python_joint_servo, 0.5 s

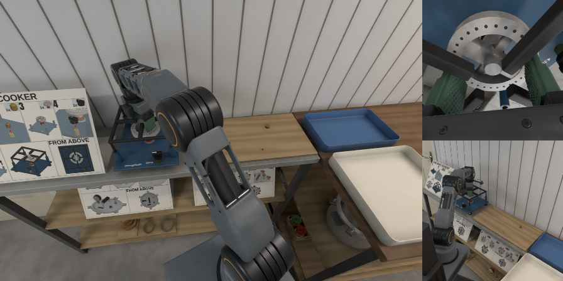R joints -11 37 68 0 75 76, 602 106 934, 0 0 -100, -91 -42 0, 68. Torso joints 380. Base. Head -27 47. Camera 11 130 1407, 61 -31 -73, -45 -89 0
arm.servo_j([-0.192, 0.647, 1.180, 0.002, 1.316, 1.326])
arm.gripper.move(0.068)
torso.move(0.380)
base.move(0.000, 0.000, 0.000)
head.move(-0.471, 0.819)

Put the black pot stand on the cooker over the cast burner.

arm.servo_j([-0.190, 0.527, 1.198, 0.005, 1.367, 1.324])
